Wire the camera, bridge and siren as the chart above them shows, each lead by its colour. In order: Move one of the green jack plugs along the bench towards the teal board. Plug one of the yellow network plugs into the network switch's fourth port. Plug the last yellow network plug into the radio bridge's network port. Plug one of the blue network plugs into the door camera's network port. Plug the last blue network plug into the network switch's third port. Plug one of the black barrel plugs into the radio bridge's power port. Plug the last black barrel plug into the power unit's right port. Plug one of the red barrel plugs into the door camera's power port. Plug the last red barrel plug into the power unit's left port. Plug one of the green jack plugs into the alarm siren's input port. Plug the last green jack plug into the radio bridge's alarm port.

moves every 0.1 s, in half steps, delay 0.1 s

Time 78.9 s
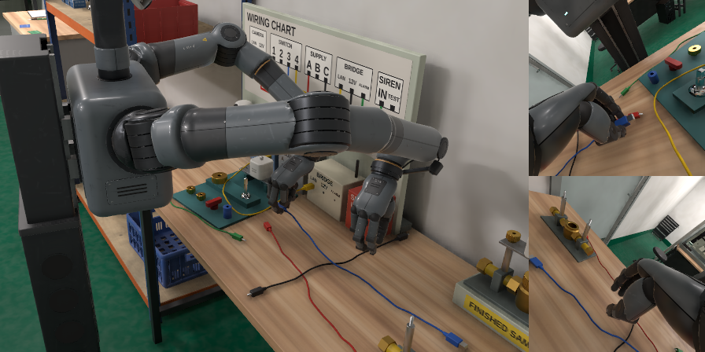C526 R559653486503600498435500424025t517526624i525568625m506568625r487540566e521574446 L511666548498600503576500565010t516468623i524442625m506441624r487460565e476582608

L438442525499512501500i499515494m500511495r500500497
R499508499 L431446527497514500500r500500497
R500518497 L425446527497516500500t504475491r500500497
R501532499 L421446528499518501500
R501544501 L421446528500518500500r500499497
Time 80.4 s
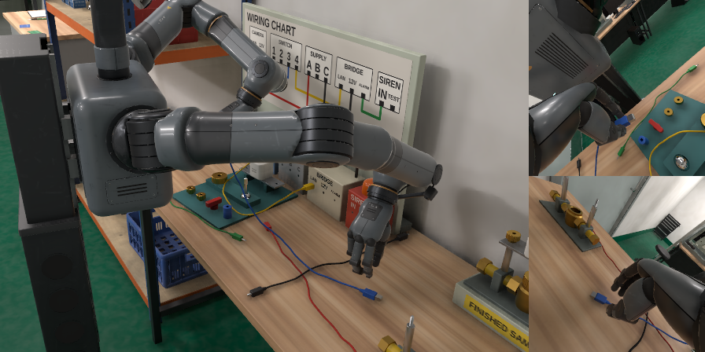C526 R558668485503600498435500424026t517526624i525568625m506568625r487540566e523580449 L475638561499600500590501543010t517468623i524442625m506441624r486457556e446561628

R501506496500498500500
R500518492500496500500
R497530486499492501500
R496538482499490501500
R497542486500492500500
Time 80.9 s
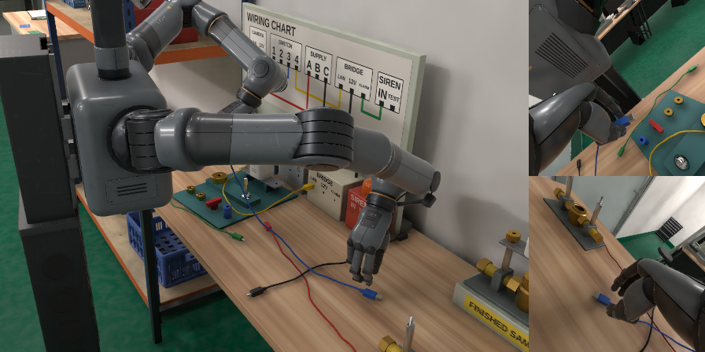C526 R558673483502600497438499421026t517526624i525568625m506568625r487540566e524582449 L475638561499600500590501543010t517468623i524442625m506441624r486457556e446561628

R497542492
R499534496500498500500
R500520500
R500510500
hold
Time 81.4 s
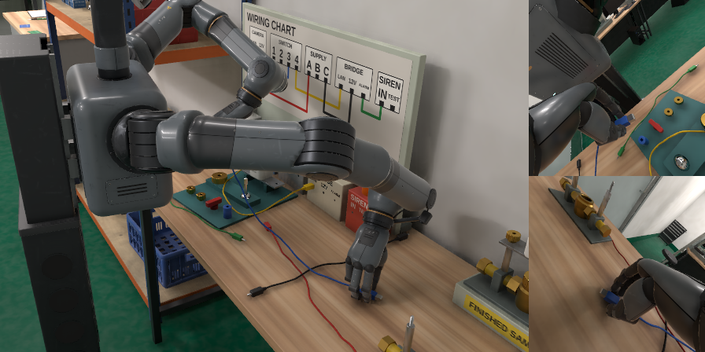C526 R558681482502600497441499419025t517526624i525568625m506568625r487540566e524586449 L475638561499600500590501543010t517468623i524442625m506441624r486457556e446561628

hold
Rt500503500i500497500m500497500
Rt500505500i499494500m500495500
hold
R499502499500500500500t500506500i499494500m500495500
R499496499t500506500i499494500m500495500 L499498499
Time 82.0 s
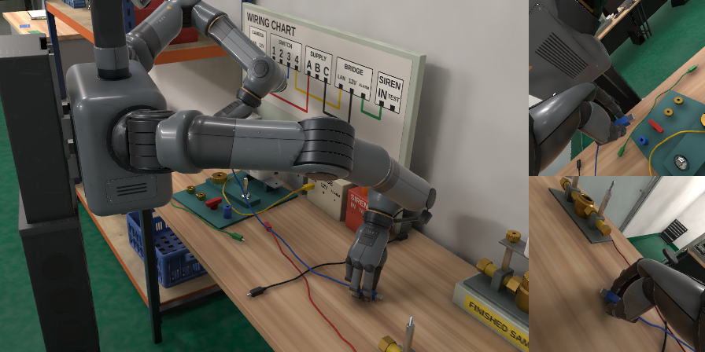C526 R558681482503600498441500419019t517527624i525563625m506563625r487540566e524586449 L475638561499600500590501543010t517468623i524442625m506441624r486457556e446561628

R500482500t500506500i499494500m500495500 L499496499500502500500
R500462503t500502499i500498499m500499499 L499494499500506500500
R496442507501500501500t501512496i500494498m500496498r500500499 L499490499500512500500
R496424510503500503500t503522492i499490496m500492496r500500497 L497484500500518500500
R496414510501500504500t504528489i499487494m500488494 L496482504501522499500
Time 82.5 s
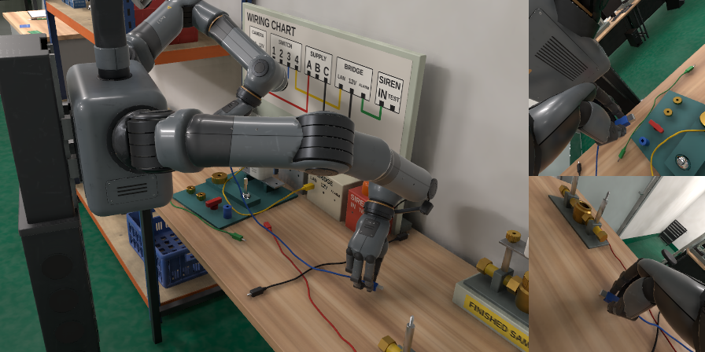C526 R557674482503600498441500419012t516531624i525559625m506560624r487540566e523582447 L475636561499600500592501538010t517468623i524442625m506441624r486457556e447561627

R493408510501500504500t504526490i499486494r500500497e487456490 L493482507501522499500
R480412511501500504500r500500497 L486488520500524500500
R465418513i499486495r500500497 L477492534500526500500e479492507
R452424517r500500497 L470494547500528500500e466496514
R441428520 L466496554500528500500t503481494i499513495e456498518
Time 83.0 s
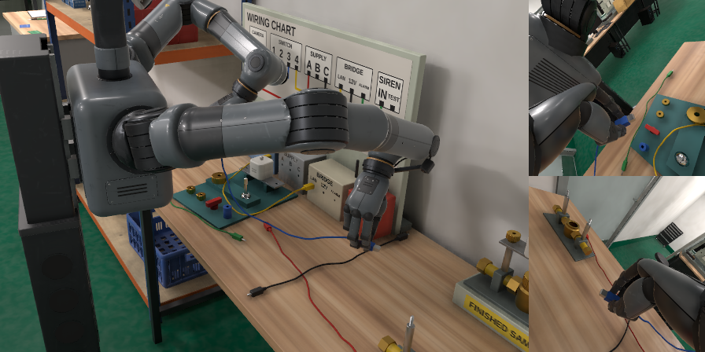C526 R553650485500600500441500419010t516533623i525559625m506560624r487540561e519571443 L472633565500600500599500517010t517468623i524442625m506441624r486457556e445559627

R438434520r500501497 L464500555501526501500t504478492i499514494m500509496
R445442518 L469502551501524501500t504476491i499515494m500510496
R459458513 L477502537501518501500t504474490i499516493m500510495
R475474508r500501499 L486500523501510501500
R487490504t503522492i499487496m500489496 L494500511t504478492i499514494m500509496
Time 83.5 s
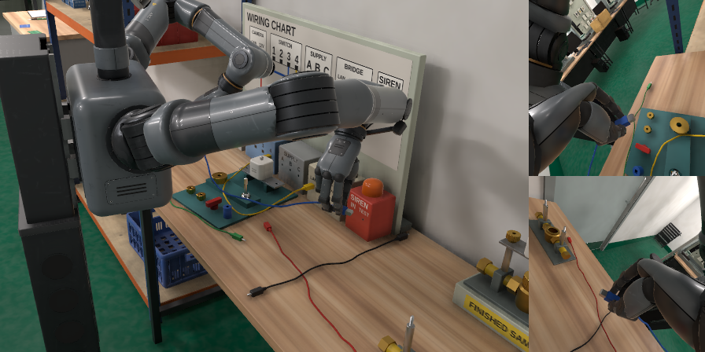C526 R538633490500600500441500419010t516533623i525559625m506560624r487541558e515564438 L464632579500600500600500494010t517468623i524442625m506441624r486457556e433560632

R496498501t503518494i499489496m500492496r500501499 L499500504500502500500t503482494i499512495m500506497
Rr500501499 L500500500i499512496
hold
Rm500492497
hold
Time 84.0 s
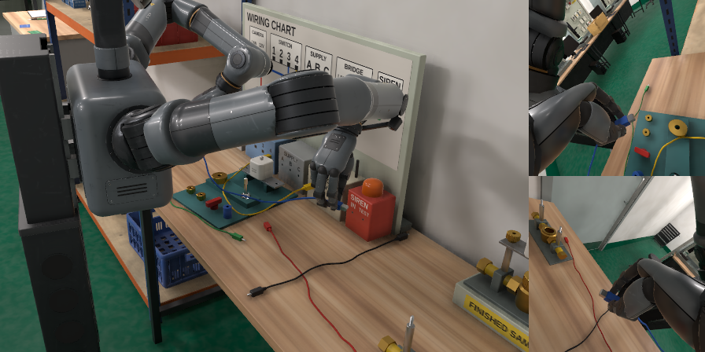C526 R537632491499600500441499419010t516532623i525559625m506560624r486543556e514564438 L463632580500600500600500492010t517468623i524442625m506441624r486457556e432560633

hold
hold
hold
hold
B500500504
B500500513
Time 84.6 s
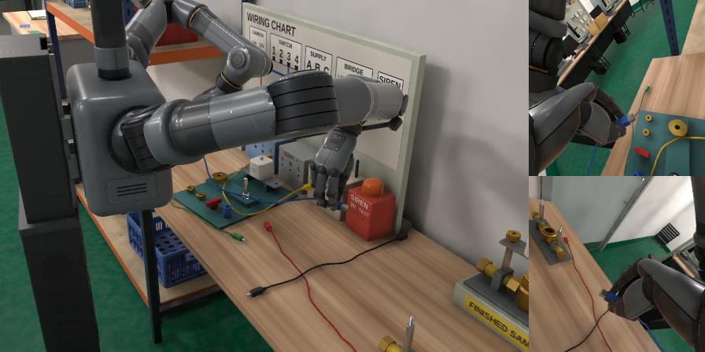C526 R537632491499600500441499419010t516533623i525559625m506560624r486543556e514564438 L463632580500600500600500492010t517468623i524442625m506441624r486457556e432560633

B500500525
B500500537
R499498504 L497500503 B500500548
L497500503 B500500556
B500500563
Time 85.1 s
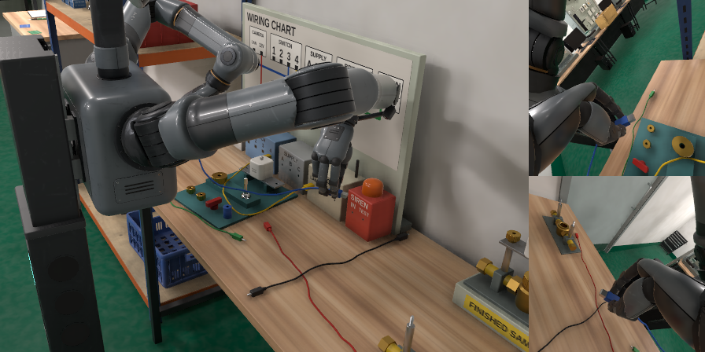C526 R538632507499600500452499412010t516533623i525559625m506560624r486543556e521564449 L454632586500600500600500504010t517468623i524442625m506441624r486457556e419560634

R499500501 B500500569
B500500574
L499500501500498500500 B500500578
B500500579
B500500579
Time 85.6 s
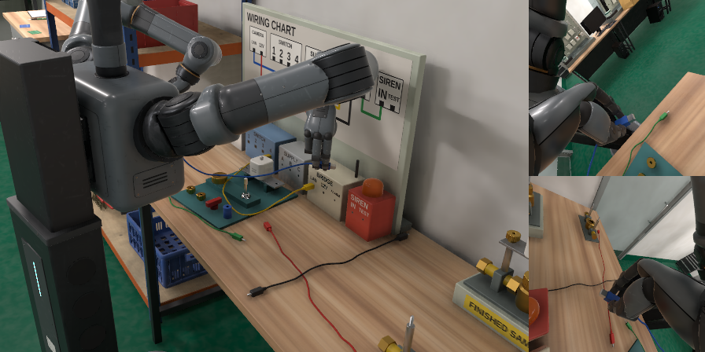C526 R535632541499600499477499403010t516533623i525559625m506560624r486543556e534564480 L432632594500600500595500532010t517468623i524442625m506441624r486457556e386560631

B500500576
B500500571
B500500565
B500500558
B500500550
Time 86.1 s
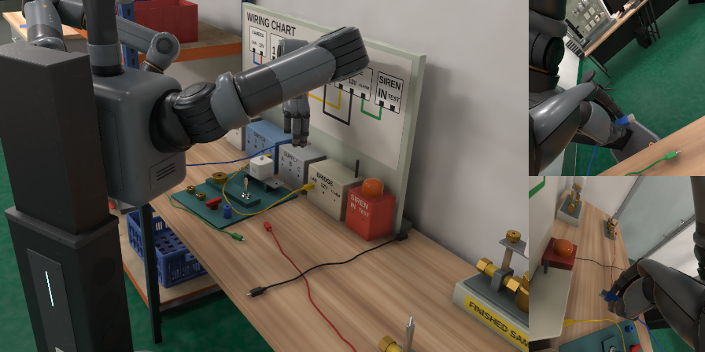C526 R522632572500600499504499400010t516533623i525559625m506560624r486543556e538564514 L409632596500600500583500556010t517468623i524442625m506441624r486457556e354560619

R501500499 B500500540
B500500528
R503500497 B500500517
L504500499500502500500
R503500497
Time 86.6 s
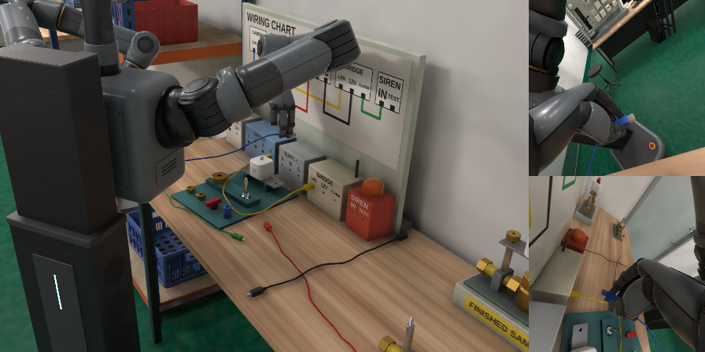C526 R514632584500600499516499401010t516533623i525559625m506560624r486543556e536564531 L399632595500600500576500565010t517468623i524442625m506441624r486457556e340560610

hold
hold
hold
hold
R496500499 L504500507500504500500
R493500499500502500500 L510502518500510500500
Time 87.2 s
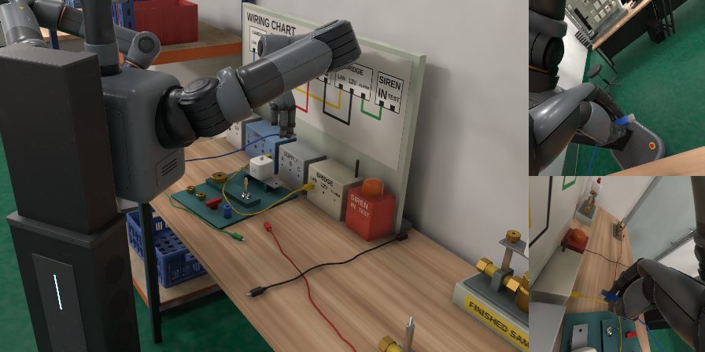C526 R515632584500600499515499401010t516533623i525559625m506560624r486543556e536564530 L400633595500600500576500565010t517468623i524442625m506441624r486457556e340560610

R487500496500504500500 L521504535500518500500
R482498493500506500500 L531508548500524500500
R479500490500508500500 L539510560500530500500
R476502487500508500500 L545510568500534500500t504480493i499514494m500508497
R473500487500508500500 L549510572501536499500t504477492i499516493m500509496e562498520
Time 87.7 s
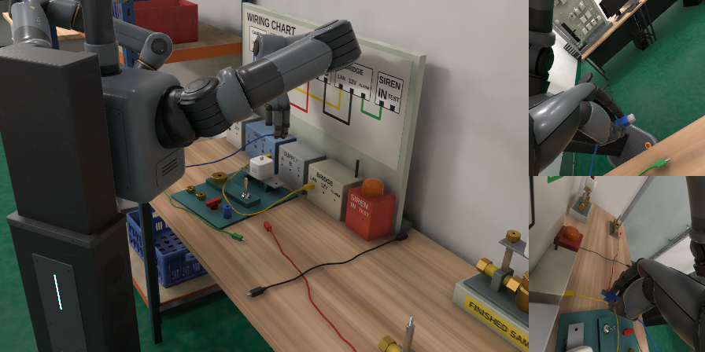C526 R511632582500600499511499401010t516533623i525559625m506560624r486543556e536564530 L406634606500600499587501549010t517468623i524442625m506441624r486457556e349560615

R473498487500510500500 L552510572503538500500t504475491i499517493m500510496e564496516
R473498487500510503500 L549508572503538500500e562498511
R475500489500508503500 L549508572501538499500e561488504
R472498489500508500500 L551510574501538499500e561488502
R470498487500508500500 L552512575501538499500e558500504
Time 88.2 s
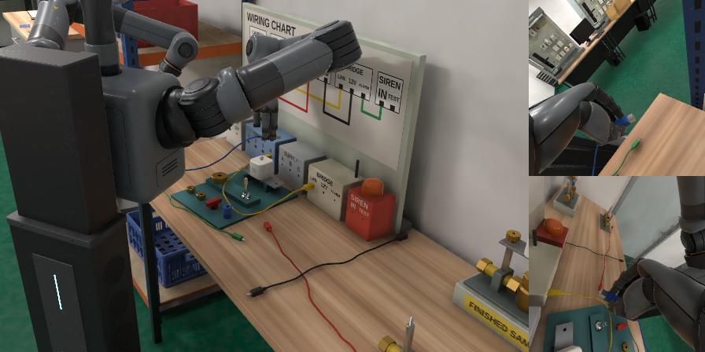C526 R503632579499600500503500400010t516533623i525559625m506560624r486543556e536564530 L420637625499600499599501517009t517468623i524442625m506441624r486457556e367560618

R469500489500510500500 L551514574501536499500e552510504
R470500490500510500500m500491496 L549514572503536500500
R470500487499508501500 L548512574504538499500
R472500486499508501500 L548508574503538497500
R473502484500508500500 L546508572501538499500
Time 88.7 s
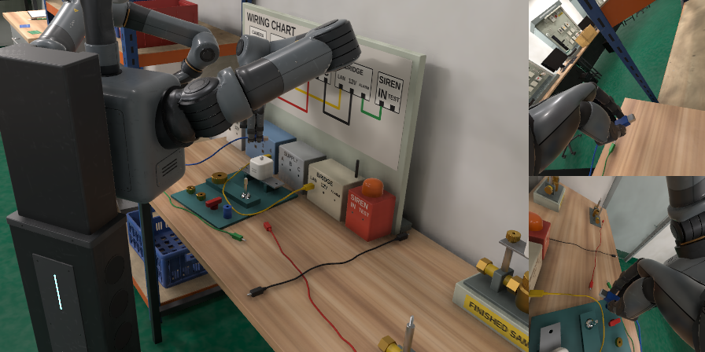C526 R495632576500600499494499400010t516532623i525559625m506560624r486543556e536564531 L435640646499600500598501482009t517468623i524442625m506441624r486457556e381562619

R475502486501510501500 L545508571501538499500
R475504489501510501500 L544514569503538500500
R475506489500508500500 L542522565504538499500
R479510490499508501500 L541532561504538499500
R482514493499510501500 L539536560504536499500
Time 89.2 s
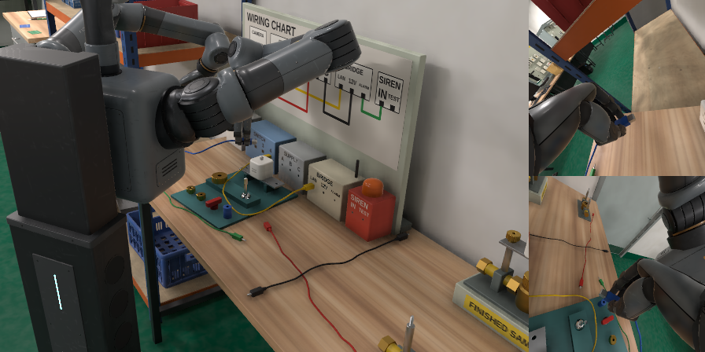C526 R488633572500600500486500401010t516532623i525559625m506560624r486543556e536564531 L447644664499600500586501449009t517468623i524442625m506441624r486457556e392568619

R483518494500508500500 L535544552507534499500
R486518494500506500500 L531552545507534499500
R489516494500506500500 L524554533504528499500
R492512497500506500500 L518550524504520499500
R496506499 L514544514
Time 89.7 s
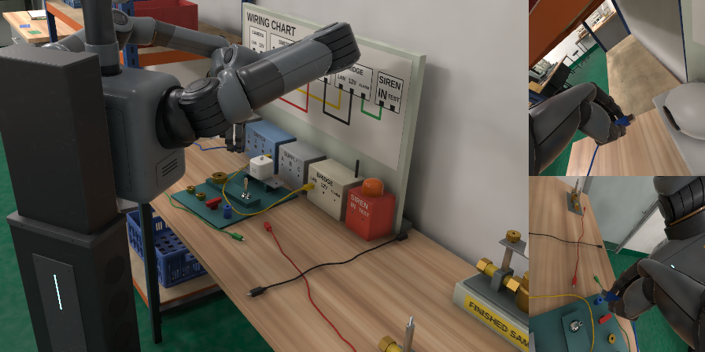C526 R484637571500600499479499402010t516532623i525559625m506560624r486543556e536565532 L457657677499600503567503426009t517468623i524442625m506441624r486457556e399577620

R499500499 L510540507503504497500
L506530503t505478492i499515494m500508496
L500518503t504482494i499513495m500506497
L499508501
L500502500m500505498
